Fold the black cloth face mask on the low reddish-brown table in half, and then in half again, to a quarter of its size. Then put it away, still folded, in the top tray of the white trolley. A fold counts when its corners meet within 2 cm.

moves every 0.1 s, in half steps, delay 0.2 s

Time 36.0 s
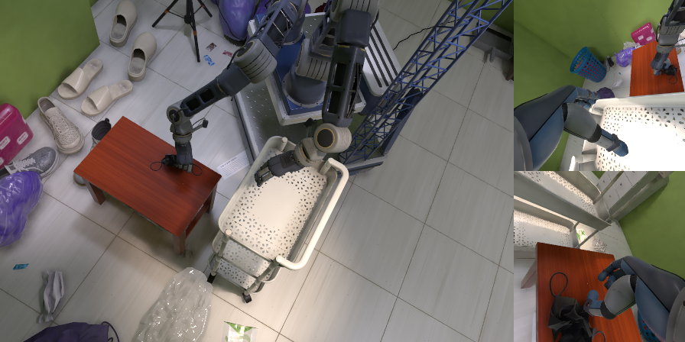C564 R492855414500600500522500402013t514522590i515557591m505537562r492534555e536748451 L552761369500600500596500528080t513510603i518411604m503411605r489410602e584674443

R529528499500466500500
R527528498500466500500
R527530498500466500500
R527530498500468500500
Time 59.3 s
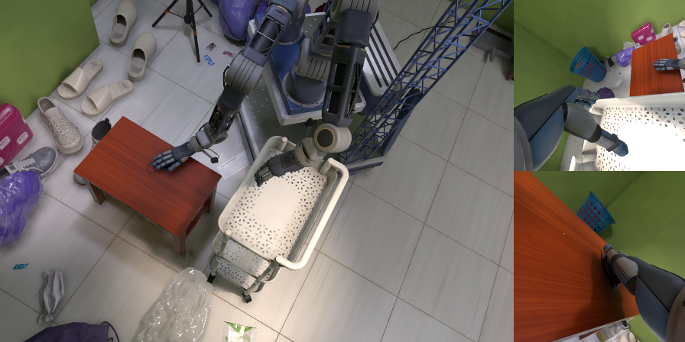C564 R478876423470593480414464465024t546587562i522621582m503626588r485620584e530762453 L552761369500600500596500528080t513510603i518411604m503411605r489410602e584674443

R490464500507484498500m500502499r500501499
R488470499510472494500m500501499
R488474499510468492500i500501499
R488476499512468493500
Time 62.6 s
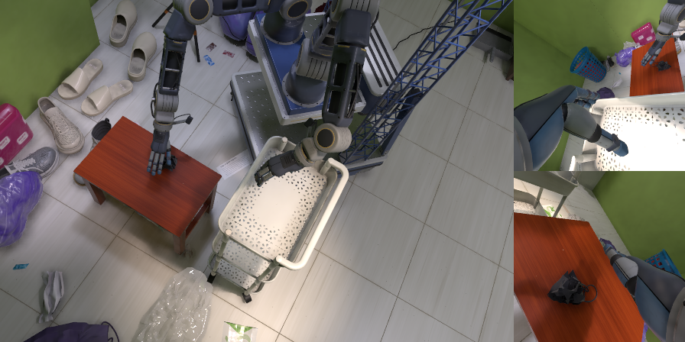C564 R470855422502600495480495402026t546587562i522622580m503628586r485622582e492742491 L552761369500600500596500528080t513510603i518411604m503411605r489410602e584674443

R565550530468496503500i500499501
R563550528468496503500
R545546519477496501500
R522542511485498501500
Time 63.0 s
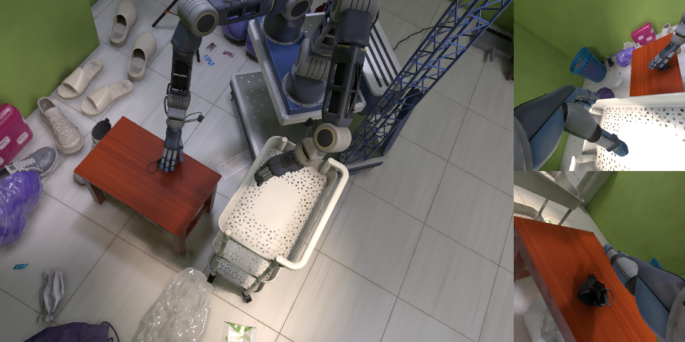C564 R482864427501597474483475405025t546587562i522621581m503628586r485622582e492751489 L552761369500600500596500528080t513510603i518411604m503411605r489410602e584674443

R501536506
R485528504
R474518504
R470512505
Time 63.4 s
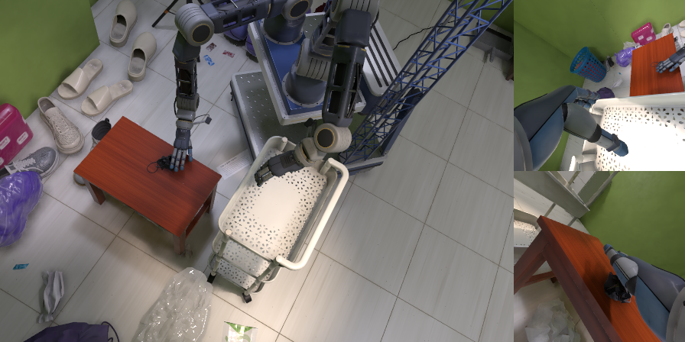C564 R486873429501594465484466407025t546587562i522621581m503628586r485622582e490761491 L552761369500600500596500528080t513510603i518411604m503411605r489410602e584674443

R470512503
R474512504
R481514504
R487516503
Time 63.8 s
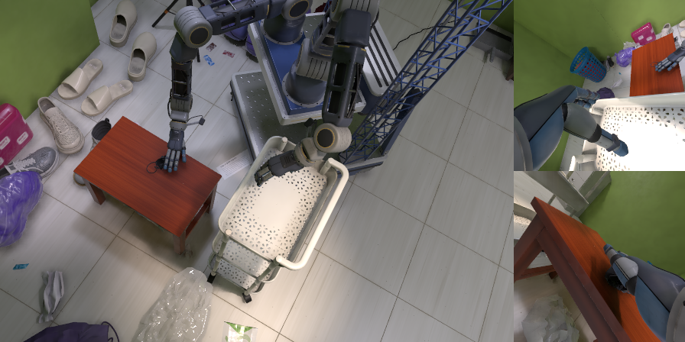C564 R479877430501594465484466407025t546587562i522621581m503628586r485622582e489765493 L552761369500600500596500528080t513510603i518411604m503411605r489410602e584674443

R493514502
R496510501
hold
hold
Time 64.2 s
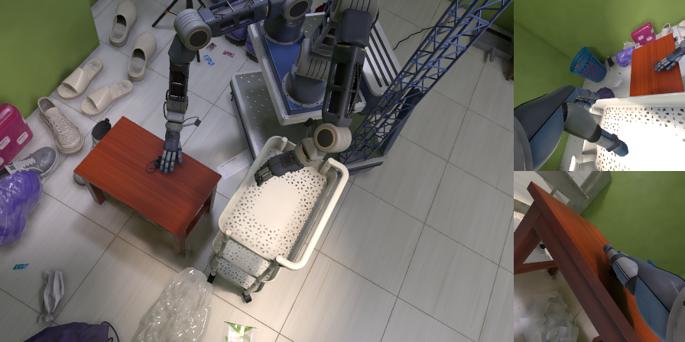C564 R477880431501594465484466407025t546587562i522621581m503629586r485622582e489769493 L552761369500600500596500528080t513510603i518411604m503411605r489410602e584674443

hold
Rr500499500
hold
hold
R498498501
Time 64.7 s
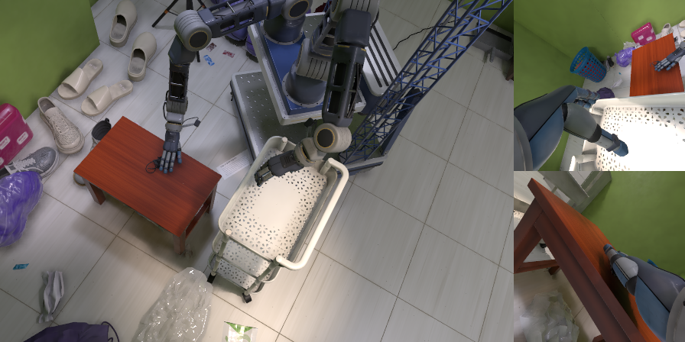C564 R477881431501594465484466407025t546587562i522621581m503629586r485621582e489769493 L552761369500600500596500528080t513510603i518411604m503411605r489410602e584674443

Rr500500501
R500498500
Rr500500501
hold
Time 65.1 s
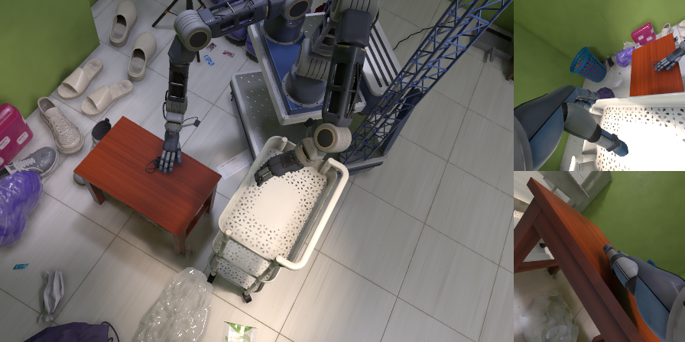C564 R476881431501594465484466407025t546587562i522621581m503629586r485622582e489769494 L552761369500600500596500528080t513510603i518411604m503411605r489410602e584674443

hold
R501502502
R501506502r500500499
R501508502
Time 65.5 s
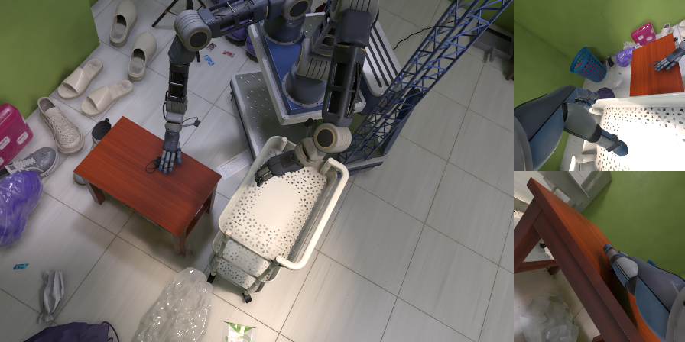C564 R476881431501594465484466407025t546587562i522621581m503629586r485622582e489769494 L552761369500600500596500528080t513510603i518411604m503411605r489410602e584674443

R501508502r501499500
R501510502
R501508502r500499501
R503508503
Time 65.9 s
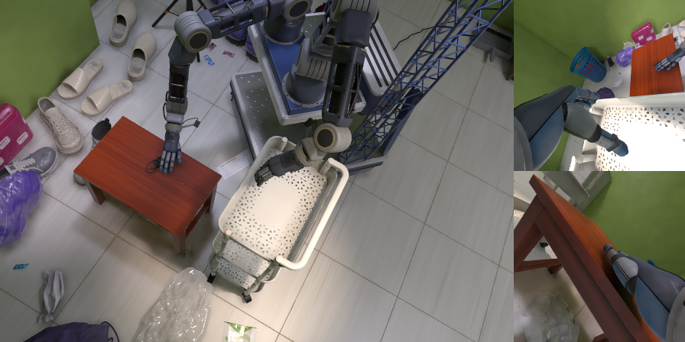C564 R476883431501593465484465408026t546587562i522621581m504630583r486623579e489771494 L552761369500600500596500528080t513510603i518411604m503411605r489410602e584674443

hold
Rm500498503
Ri500498502r500498503
Ri500498503m500497504r500497504
Rm500496505
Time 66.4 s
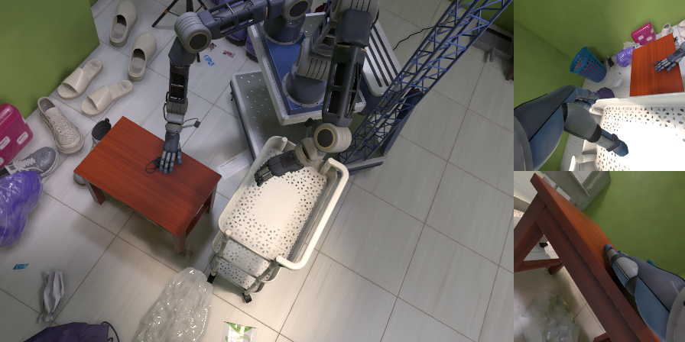C564 R476883431500593464484464408027t546587562i522622580m504632582r485624578e489772494 L552761369500600500596500528080t513510603i518411604m503411605r489410602e584674443

Ri500497503m500495506r499497504
Ri500498502r499496505
Rm500495506r499496505
R500498500500500500500i500497503r500495506
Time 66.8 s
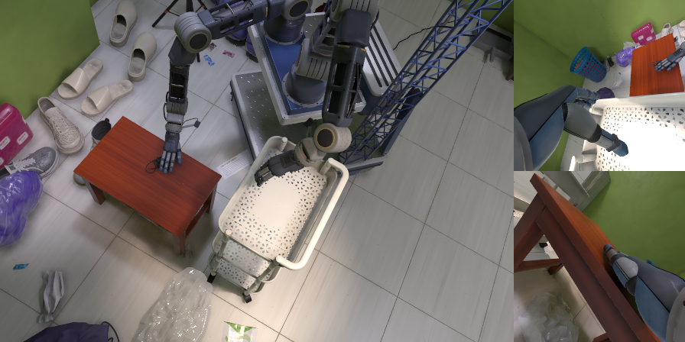C564 R476883431500593464484464408027t546587562i522621580m504631583r485624579e489772494 L552761369500600500596500528080t513510603i518411604m503411605r489410602e584674443

R502494500502500499500m500495506r500494507
R503492503507500498500i500499501
R503484503
R503476503i500501499m500497503
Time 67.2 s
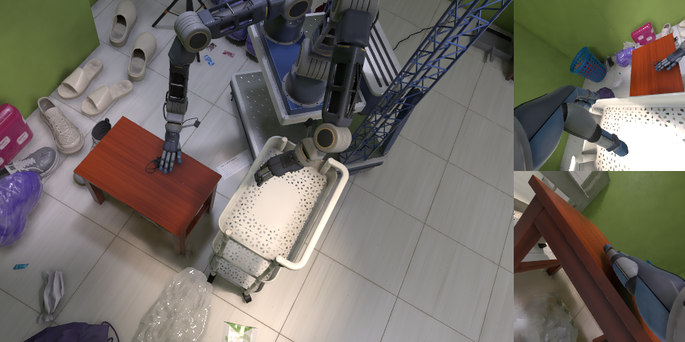C564 R476881431500593464484465408024t546587562i522619583m504628587r485620583e489770494 L552761369500600500596500528080t513510603i518411604m503411605r489410602e584674443

R500468500i500501499m500499501r500499501
R499466498i500501499m500502497r500503497
R496462493504500499500m500503496r500504496
R492458490510500500500
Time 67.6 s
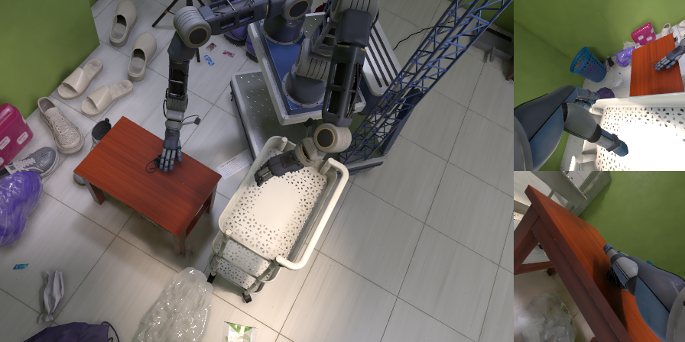C564 R476876431501594465484466407024t546587562i522620582m504626589r485619585e489764494 L552761369500600500596500528080t513510603i518411604m503411605r489410602e584674443

R486448480520500501500
R480442471529498499500
R477438466533498500500
R475438465533500500500
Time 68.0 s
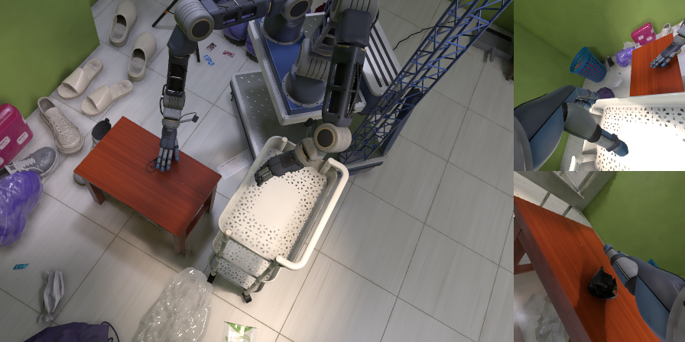C564 R473865427501598479484480403025t546587562i522620582m504628586r485622582e491751490 L552761369500600500596500528080t513510603i518411604m503411605r489410602e584674443

R480448473529500501500
R482462481520502501500
R491478487510502500500
R499490496504500501500
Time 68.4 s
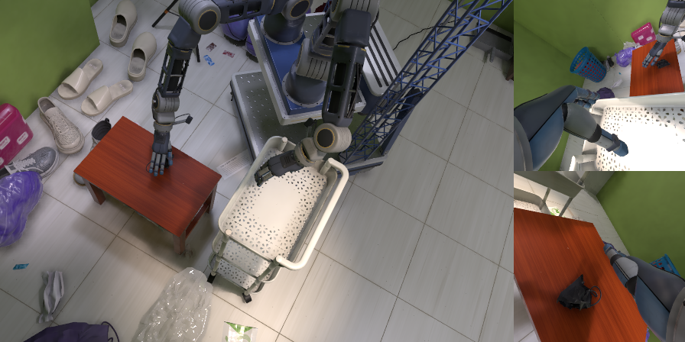C564 R468855422501600500484500401025t546587562i522620582m504628586r485622582e495741486 L552761369500600500596500528080t513510603i518411604m503411605r489410602e584674443

hold
hold
R501500502
hold
hold
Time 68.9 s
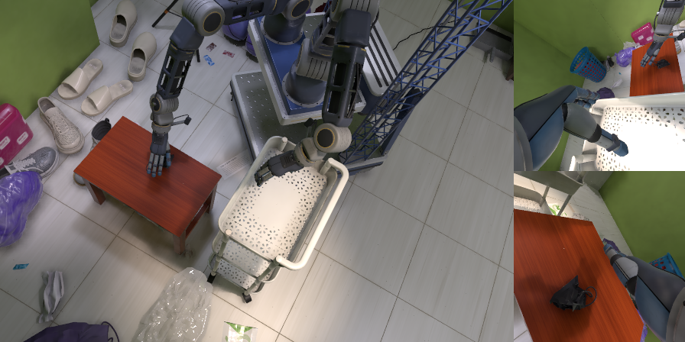C564 R468854421501600502484502401025t546587562i522620582m504628586r485622582e497740485 L552761369500600500596500528080t513510603i518411604m503411605r489410602e584674443

Li499500500m500510501r500506501
Li497500500m500536490r500528499
Li496500500m501549469r501552479
Li496500500m502537462r502547457
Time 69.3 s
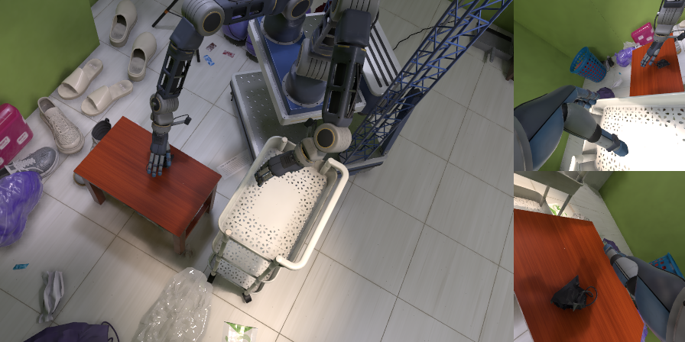C564 R468854421501600502484502401025t546587562i522620582m504628586r485622582e496740485 L552761369500600500596500528079t513510603i517411604m503426605r489420603e584674443

Lm501516471r500526460
Lm501504488r500505478
Lm500502494r501499491
Lm500501496r501500495
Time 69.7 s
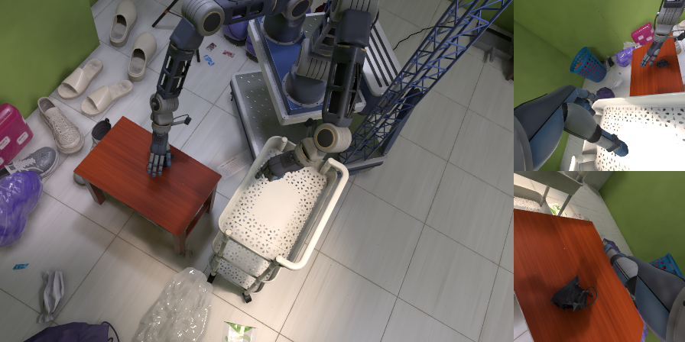C564 R468854421501600502484502401025t546587562i522620582m504628586r485622582e496740485 L552761369500600500596500528061t513511603i513411604m505463566r491467561e584674443

L490500506500504500500t500492501i500509499m500500497r501500497
L468504513500512500500t500489497i500516491
R500498500 L443508521500522500500t500488494i500515488
L421510530500530500500t500488488i500511489
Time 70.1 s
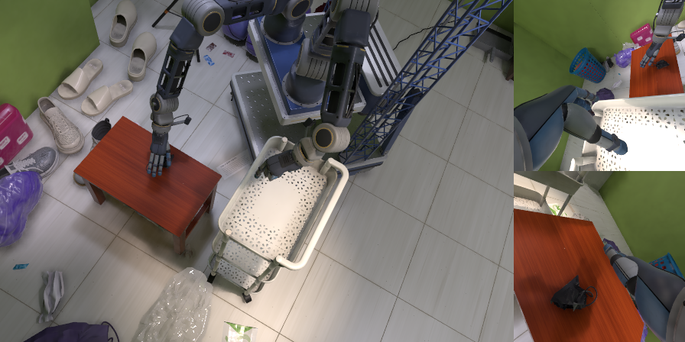C564 R468854421501600502484502401025t546587562i522620582m504628586r485622582e496740485 L549762370500600500597500524048t513503604i513422603m505463563r492467556e584674442

L409512536500536500500t500488489i501510495
L407514535500536502500t500488492i501510498
R503502505498500500500 L407514535500536502500t501490497i501505500
R510510511494500501500 L407512535500536500500i501505500
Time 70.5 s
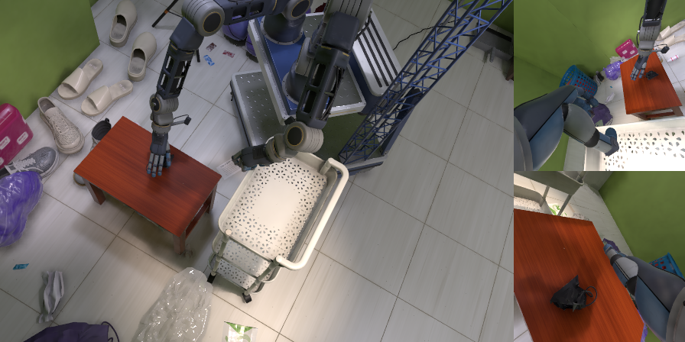C564 R468854421501600502484502401025t546587562i522620582m504628586r485622582e497740484 L530765377500600500600500499025t513488592i513437592m505463562r492466556e579676438

R516518518490500500500 L407514535500536500500t501498500i501504500
R521522524486500499500 L411518536500536502500i500504500
R525528525484500500500 L415524535500536502500t500499500
R524530526484500500500 L422532533500536500500t500496500
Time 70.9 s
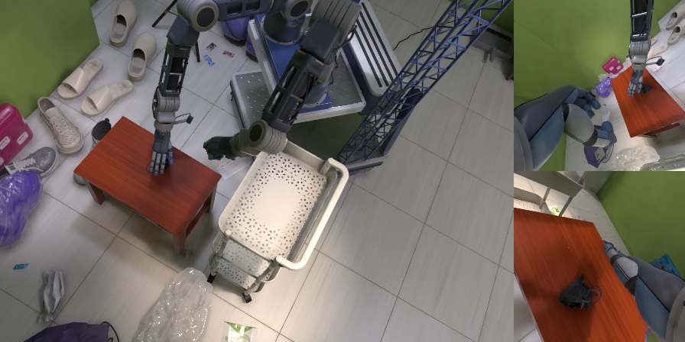C564 R471858424502600495484495401025t546587562i522620582m504628586r485622582e492743491 L509769384500600500596500471017t514482591i514442592m505463562r492466556e570680432

R524530528484500500500 L426542534500534500500t500499499i501502499r500500499
R524530528484500500500 L430554533500528500500t500495498i501506498m500500498r500500498
R524528526484500500500 L437566532500524502500t500499500i500501500m501500500r500500499
R522528528484500500500 L445574532500524502500t500499501i499498501m500500501r500500501
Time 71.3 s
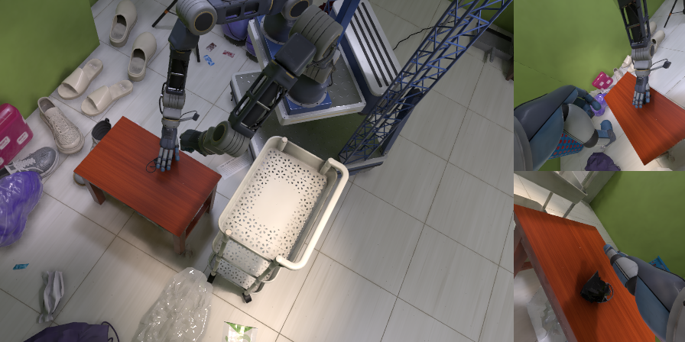C564 R476865430501598482484482403025t546587562i522620582m504628586r485622582e491748491 L492779392501600500585500448012t514479590i515445591m505463562r492466555e560687424

R523530526484500500500 L451582531500522500500t500500501m500500501r500500501
R525532525484498500500 L458586529500520500500
R522530522485498501500 L462588528500520502500
R513526515490500500500 L464590528500520502500
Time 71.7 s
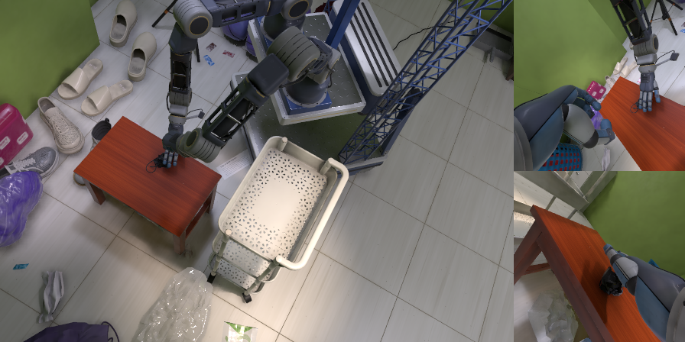C564 R481871435501595470484470406025t546587562i522620582m504628586r485622582e488757495 L481797398500600500575500434012t514478591i514443592m505463562r492466556e549699416

R506524510 L465590526500518500500
R503522505498500500500 L464590528500520500500
R504522501 L465590526500520502500
R502522500 L465590526498520501500
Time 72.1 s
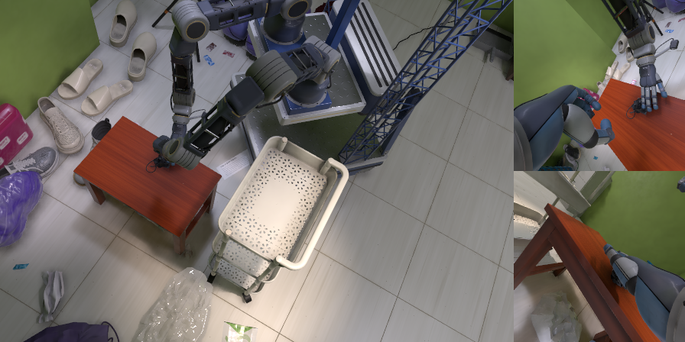C564 R483877437501594465484466407025t546587562i522620582m504628586r485622582e487764497 L473817404500600500564500423012t514478591i514443592m505463562r492466556e538714410

R502518500 L462590528498520500500
R500514500 L462590528500520500500e445590507
R500510500 L465590526500520500500
Rm500500501r500498501 L465590526500520502500
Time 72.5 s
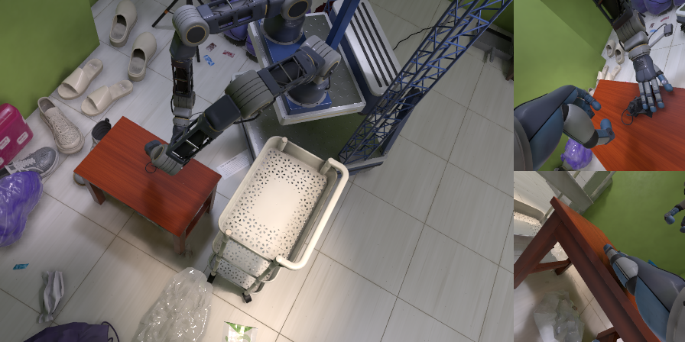C564 R483881437501594465484466407025t546587562i522620582m504628586r485623580e487768497 L464838410500600500552500414012t514478591i514443592m505463562r492466556e526733409

L467580525500516502500
Rm500499501r499496503 L474562521500514500500
R502500500m500500499r499496504 L485538513500510500500
Rr499496505 L494516507
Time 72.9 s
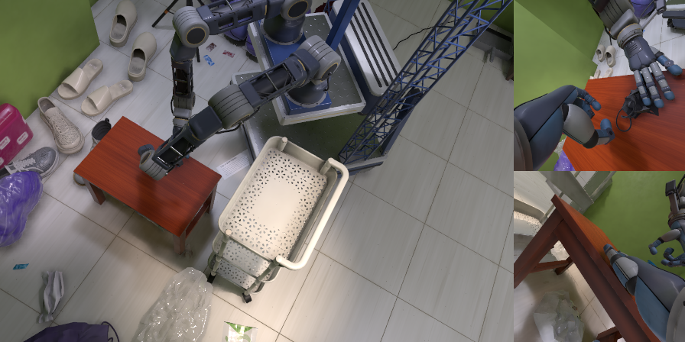C564 R483882437501594465485465408025t546587562i522620582m504630585r486624578e487769497 L457856415500600500540500408012t514478591i514443592m505463562r492466556e518753413

Rm500499501r499496506 L500502502
Rr500495506
Rr500494507
hold
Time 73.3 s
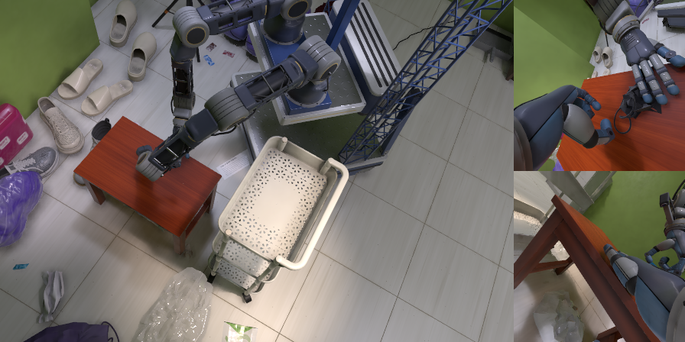C564 R483882437501593464485465408025t546587562i522620582m504629585r485624579e487769497 L456858416500600500538500408012t514478591i514443592m505463562r492466556e517756413

Rr500494507
L500494500
Rr500493508
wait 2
Rr499493508
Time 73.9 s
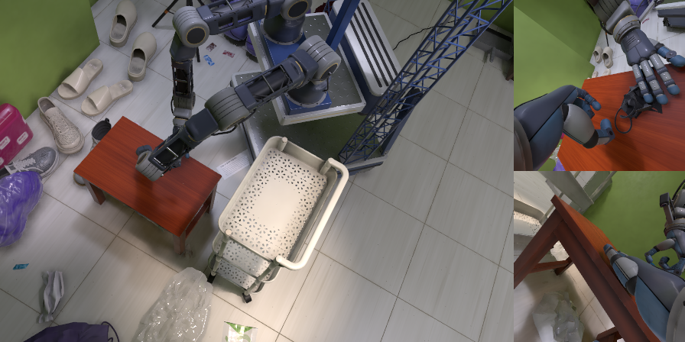C564 R483882437501593464485465408025t546587562i522620582m504629585r485623580e487769497 L456857416500600500538500408012t514478591i514443592m505463562r492466556e517755413

Rr499492508
hold
Rr499492508
hold
Rr500492509
hold
Rr500491509
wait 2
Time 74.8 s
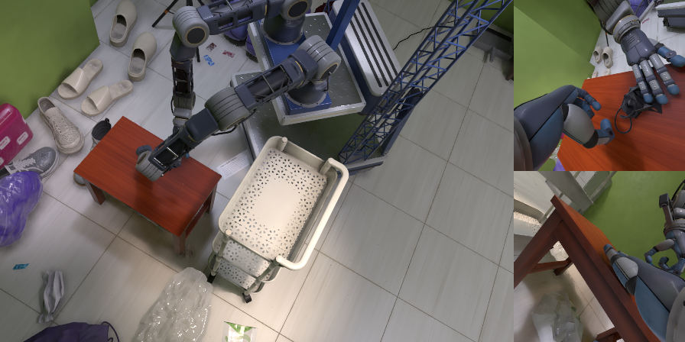C564 R483881437500593464485464408025t546587562i522620582m504629585r485622581e487769497 L456858416500600500538500408012t514478591i514443592m505463562r492466556e517755413

hold
hold
Rr499491509
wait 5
Rr499490509
L502502500500504500500t500498499i500503499
L504510501500510500500t501492497i502508497m500500498r500500498
L503518503500518500500t501496499i501503499m500500499r499500500
L503524505498526500500t501491497i501508497m500500498r500499498
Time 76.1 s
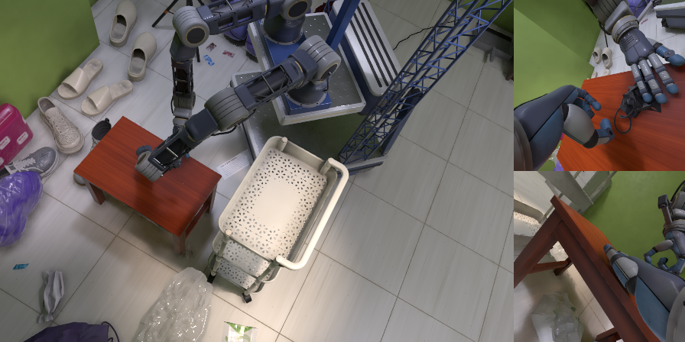C564 R483881437500593464485464408025t546587562i522620582m504629585r485622581e487769497 L457859416500600500535500406008t514475590i515446591m505463562r492466555e517757414

L505526505498528501500t500502501i500501501m500500501r500500501
L505528505500528502500t500497499i501505499m500500499r500500499
Rr500491510 L505524505500526500500t499505502i499495502m500500502r500500501
L503518505500520500500r500500501
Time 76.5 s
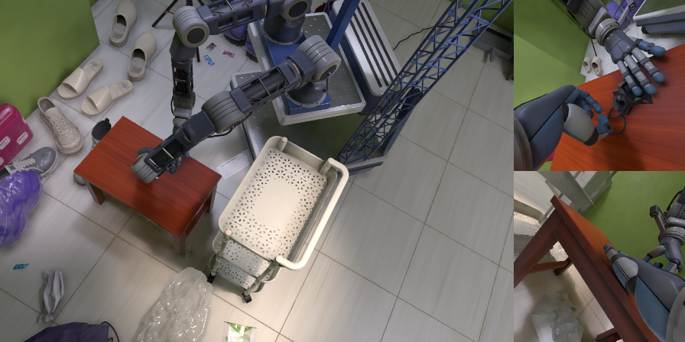C564 R483881437500593464485464408025t546587562i522620582m504629585r485622581e487769497 L457865417500600500515500401001t515472589i516451590m505464561r492466555e515766417

L503510503500512500500
Lt500501501
Rr499491509
Rr499491508 L500498500
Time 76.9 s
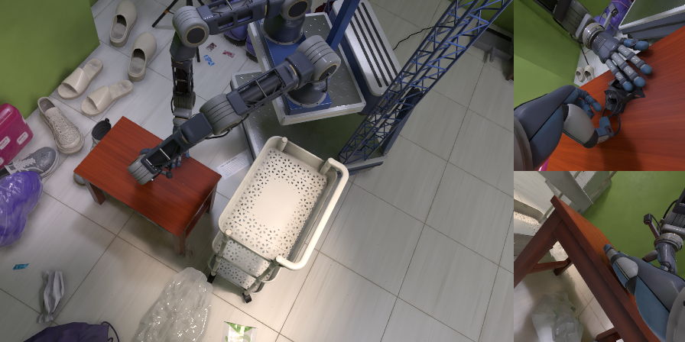C564 R483881437500593464485464408025t546587562i522620582m504629585r485622582e487769497 L458868417500600500505500400007t514475591i515446591m505464563r492466555e514772419

hold
Rr499490509
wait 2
L500502500
L500508500
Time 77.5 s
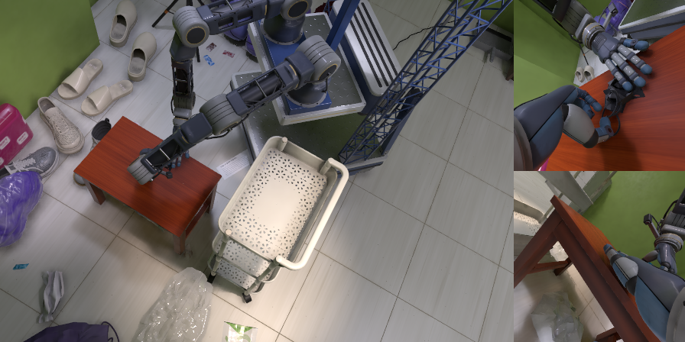C564 R483881437500593464485464408025t546587562i522620582m504629585r485622582e487769497 L458868417500600500505500400007t514475591i515446591m505464563r492466555e514772419

L502512500500502500500
L502514499
L500514498
L500510500
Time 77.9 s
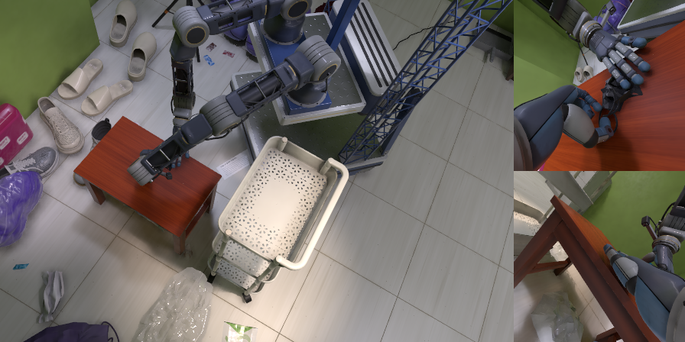C564 R483881437500593464485464408025t546587562i522620582m504629585r485622582e487769497 L458870417500600500504500400007t514475591i515446591m505464563r492466555e514776420

hold
hold
hold
hold
hold
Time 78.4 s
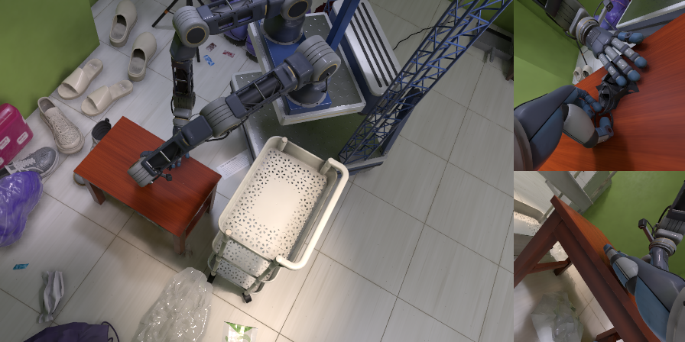C564 R483881437500593464485464408025t546587562i522620582m504629585r485622582e487769497 L458872417500600500504500400007t514475591i515446591m505464563r492466555e514778420

Lt500495500i500505501
hold
Lt500495500i501505500
Li501506500
Li501506500
Lt500498500i500506499
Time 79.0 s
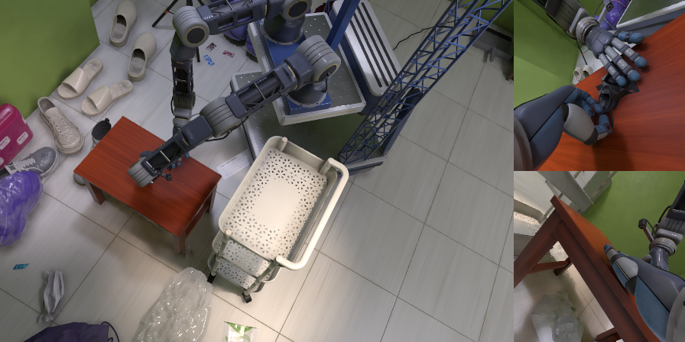C564 R483881437500593464485464408025t546587562i522620582m504629585r485622582e487769497 L458872417500600500504500400000t514469591i516452592m505464563r492466555e514778420

Lt500497500i501506498
Lt500496500i501505498
Lt500495499
Lt500497498m500500499
Lt500495496i501507495m500500497r500500498
Rr500490510 Lt500494496
Lm500500497r500500497
Lm500500497
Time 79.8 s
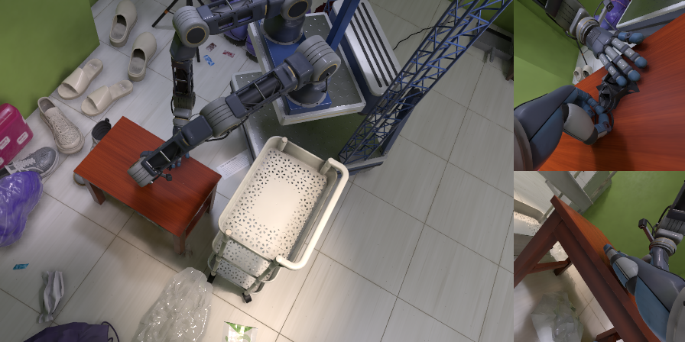C564 R483881437500593464485464408025t546587562i522620582m504629585r485622582e487769497 L458872417500600500504500400000t514467590i516457592m506463560r492466554e514778420

Lr500500498
Lm500500497r500500498
Rr499490510 Lr500500498
Lm500500497r500500498
Lr500500498
Lm500500498r500499498
Lm500499498r500499498
hold
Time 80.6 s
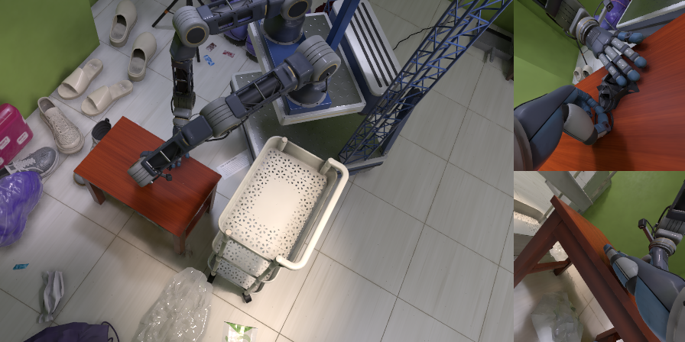C564 R483881437500593463485464408025t546587562i522620582m504629585r485622582e487769497 L458872417500600500504500400000t514467590i516457592m506463554r492466549e514778420

Rr499490509 L499494504500496500500r500499499
L494490507500492500500t501495498
L488486507500488500500r500499499
L483488510500484500500
L480492514500480500500
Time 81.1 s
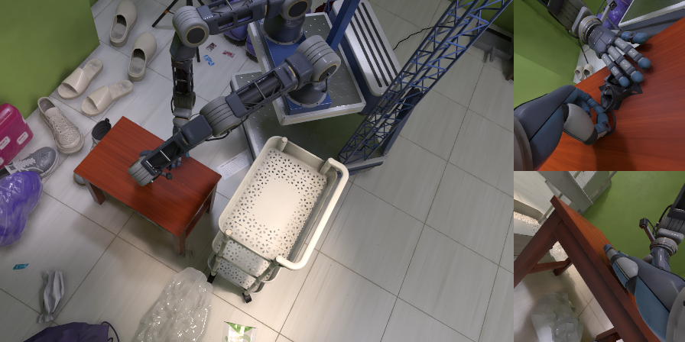C564 R483881437500593463485464408025t546587562i522620582m504629585r485622582e487769497 L456871418500600500508500400000t514467590i516457592m506462553r492464547e514776420

L478496513500478500500
L478498513500476500500
L478500513500476500500
L478500513500478500500
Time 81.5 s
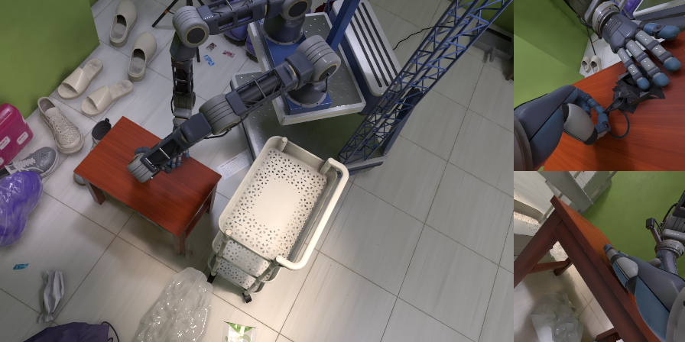C564 R483881437500593464485464408025t546587562i522620582m504629585r485622582e487769497 L452870421500600500524500403000t514467590i516457592m506462553r492464547e513773420

L476498513500478502500
L479496509500482502500
L486498507500486500500
L493500504500492500500
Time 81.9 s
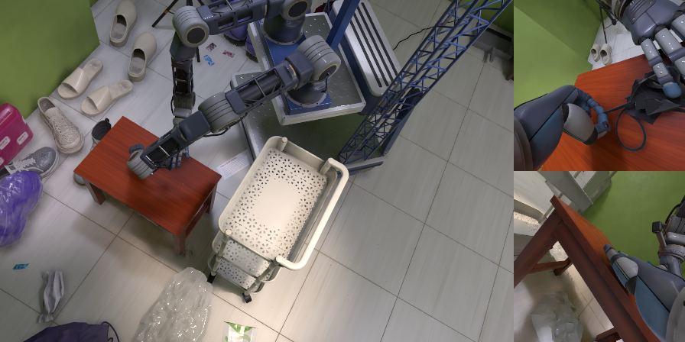C564 R483881437500593464485464408025t546587562i522620582m504629585r484621582e487769497 L447870423500600500540500408000t515467590i516457592m506462553r492464547e513772421

Rr501491509
hold
hold
L501498494500498500500
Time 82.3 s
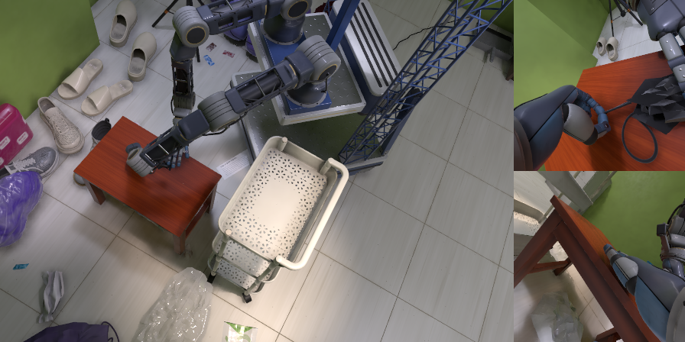C564 R483881437500593464485464408025t546587562i522620582m504629585r485622582e487769497 L445870424500600500544500410000t515467590i516457592m506462553r492464547e513772421

L501498486
L503500480500496500500
L503502478500496500500
Rr501490510 L503502480500496500500
L501500486
